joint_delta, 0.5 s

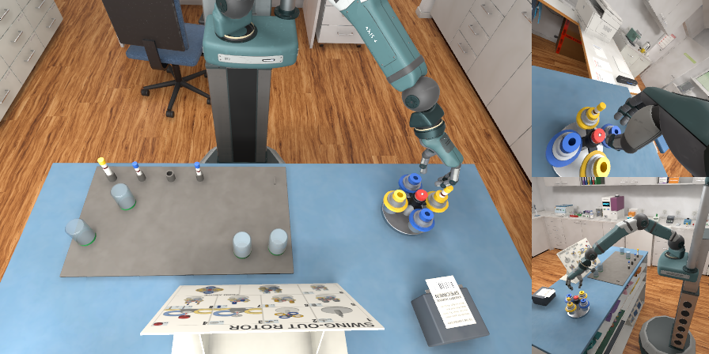R joints -44 52 70 17 0, 579 525 200, 5 5 -100, 72 69 6, 30, tips 15 24 124, 21 69 126, 4 70 125. Torso joints 748. Base. Camera 1039 51 862, -56 5 -83, 2 100 4

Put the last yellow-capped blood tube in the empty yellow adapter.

R569367758381497500t500499500i500501500m500500500 B500500500
